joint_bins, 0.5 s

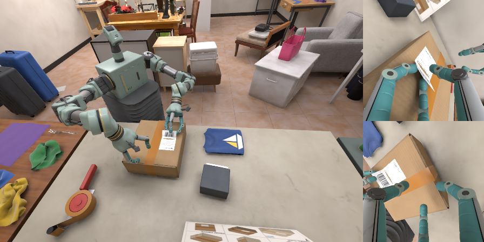R joints 116 46 -104 57 -101 114 -84, 595 -376 988, 12 28 -95, -51 -81 -30, 61, tips 0 -41 147, 33 18 147, -32 19 147. L joints 74 9 -62 89 -135 62 -7, 601 -175 930, 40 -79 -47, 21 -42 88, 29, tips 0 22 147, 19 -11 147, -19 -12 147. Torso joints 205. Base. Camera 1014 -554 1561, -47 53 -71, 79 61 -7

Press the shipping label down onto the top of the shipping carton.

114 118 148 147 134 101 193 78 128 134 128 123 125 128 133 125 128 128 128 128 128 128 128 128 53 128 128 128 128 128 128 128 128 128 128 128 128 128
